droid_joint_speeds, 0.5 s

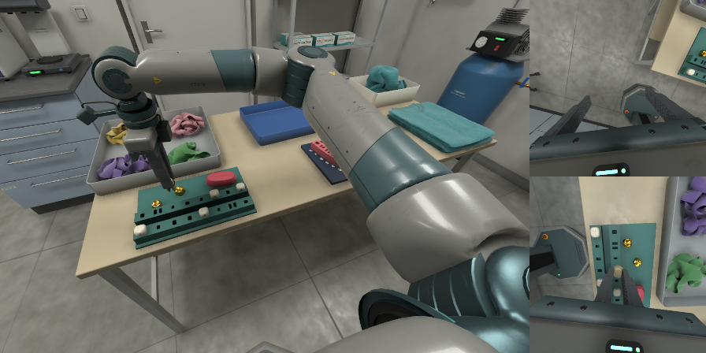R joints 98 16 -87 95 -83 94 7, 585 4 132, 1 0 -100, 96 -29 1, 19. L joints 117 71 -85 117 113 -113 70, 441 423 264, 0 0 -100, 33 -94 0, 128. Torso joints 628. Base. Head -28 44. Camera 128 -35 518, 64 -34 -69, -46 -89 0

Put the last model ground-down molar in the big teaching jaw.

[0.04, 0.51, -0.04, 0.25, 0.04, 0.00, 0.25, 1.00, 0.00, 0.00, 0.00, 0.00, 0.00, 0.00, -0.01, 0.00, 0.000, 0.000, 0.000, 0.000, 0.00, 0.00]
